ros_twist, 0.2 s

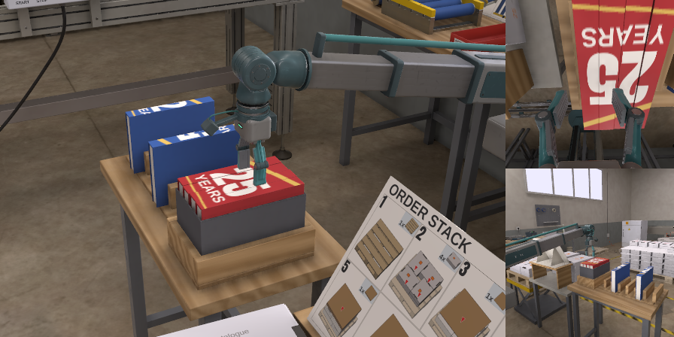R 848 -76 224, 1 0 -100, -1 -100 0, 63. Camera 1401 1028 935, -39 -78 -50, -90 45 1

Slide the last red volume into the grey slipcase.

twist: {linear: {x: 0.001, y: 0.000, z: 0.170}, angular: {x: 0.00, y: 0.00, z: 0.00}}
gripper: {position: 0.096}
